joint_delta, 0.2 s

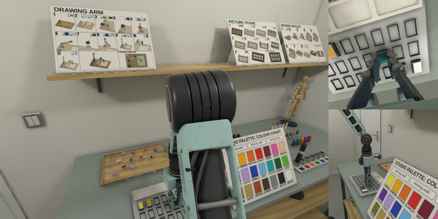R joints 2 22 -13 125 8 34 -20, 403 -84 37, 0 0 -100, 0 -100 0, 18. Torso joints 343. Base. Camera 8 105 666, 87 -30 -39, -33 -95 0

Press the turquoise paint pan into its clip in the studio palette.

R500499500500500501500515
